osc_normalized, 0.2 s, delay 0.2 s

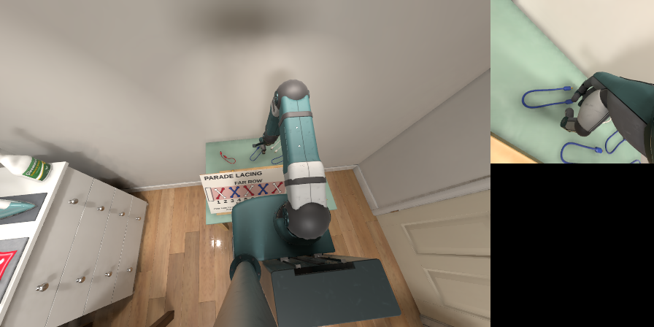R 548 -1 48, -28 -2 -96, 96 1 -28, 8, tips 18 30 106, 18 64 108, 6 44 75. Base. Head -6 63. Camera 3 167 965, 45 -4 -89, -10 -100 0

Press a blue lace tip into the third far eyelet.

[0.067, -0.063, -0.055, -0.117, -0.143, 0.123, 0.82, 0.000, 0.000, 0.000, 0.000, 0.000, 0.000, 0.000, 0.000, 0.000, 0.000, 0.000, 0.000, 0.000, 0.000]
